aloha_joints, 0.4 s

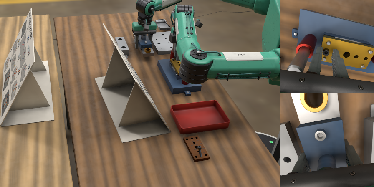R joints 91 26 -94 76 -89 86 -64, 701 -143 29, 0 0 -100, 92 39 1, 56. L joints 93 23 -87 105 93 -93 109, 522 20 89, 0 0 -100, -44 90 0, 20. Torso joints 523. Camera 508 1461 958, 9 -79 -61, -99 -16 5
[1.616, 0.393, -1.523, 1.835, 1.616, -1.621, 1.898, 0.18, 1.582, 0.460, -1.647, 1.322, -1.551, 1.495, -1.113, 0.51, 0.523]

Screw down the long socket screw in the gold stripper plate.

[1.618, 0.398, -1.528, 1.841, 1.619, -1.615, 2.279, 0.02, 1.591, 0.462, -1.642, 1.330, -1.546, 1.504, -1.109, 0.42, 0.524]
